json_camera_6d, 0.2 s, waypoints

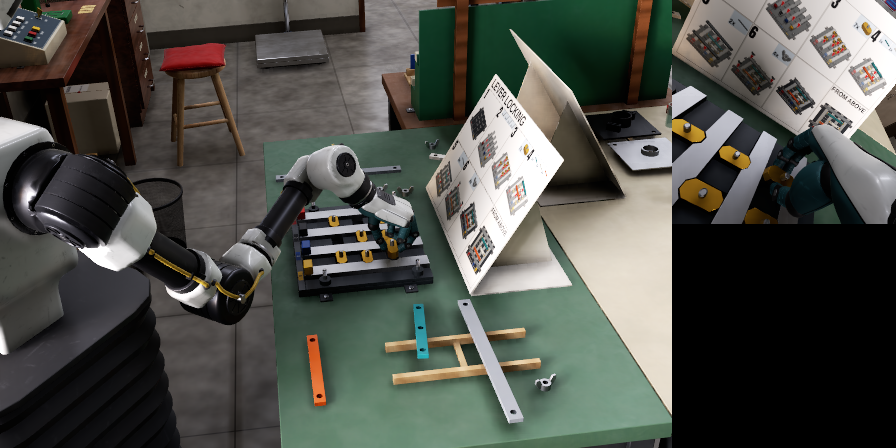R 110 39 1552, 6 81 58, 99 -10 4, 15, tips 15 30 124, 24 60 125, 6 60 125, -10 43 56, -22 42 51. Base. Camera 877, -5 -86 -51
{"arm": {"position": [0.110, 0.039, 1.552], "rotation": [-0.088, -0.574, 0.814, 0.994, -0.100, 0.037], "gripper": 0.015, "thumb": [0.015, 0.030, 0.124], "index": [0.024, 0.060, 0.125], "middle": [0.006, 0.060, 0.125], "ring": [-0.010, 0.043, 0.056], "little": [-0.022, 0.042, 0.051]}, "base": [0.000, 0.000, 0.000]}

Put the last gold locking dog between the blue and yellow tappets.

{"arm": {"position": [0.110, 0.042, 1.551], "rotation": [-0.088, -0.574, 0.814, 0.994, -0.100, 0.037], "gripper": 0.000, "thumb": [0.017, 0.046, 0.119], "index": [0.022, 0.051, 0.122], "middle": [0.006, 0.052, 0.122], "ring": [-0.010, 0.042, 0.057], "little": [-0.021, 0.041, 0.051]}, "base": [0.000, 0.000, 0.000]}
